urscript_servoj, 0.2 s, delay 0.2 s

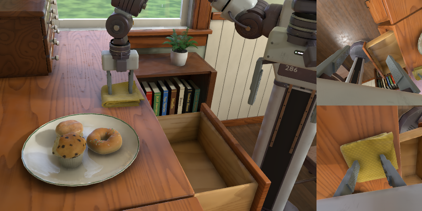R joints -16 119 -7 106 -59 20 72, 361 -535 920, 0 0 -100, -67 74 0, 56. L joints 133 -9 -116 68 -77 51 163, 513 -47 1108, 0 0 -100, 0 -100 0, 104. Torso joints 663. Camera 1045 -46 1369, -77 -39 -51, -48 87 6
servoj([-0.2825, 2.0803, -0.1182, 1.8417, -1.0274, 0.3542, 1.2549]) # right
rq_move(117) # right
servoj([2.3234, -0.1518, -2.0316, 1.1926, -1.3445, 0.8954, 2.8403]) # left
rq_move(0) # left
set_torso([0.663])

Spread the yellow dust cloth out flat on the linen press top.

servoj([-0.3408, 2.0987, -0.0562, 1.8563, -1.0053, 0.3538, 1.2629]) # right
servoj([2.3240, -0.1526, -2.0309, 1.1923, -1.3451, 0.8962, 2.8409]) # left
